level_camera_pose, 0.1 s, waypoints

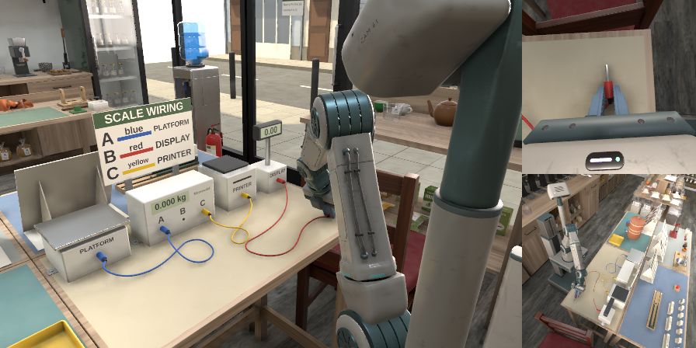R 213 553 1029, 33 87 37, 75 0 -67, 14. Base. Camera 568, 0 38 93, 100 0 0
R553638507533587537575500433014 B500500500

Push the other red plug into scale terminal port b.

R553635507533587537575500433000
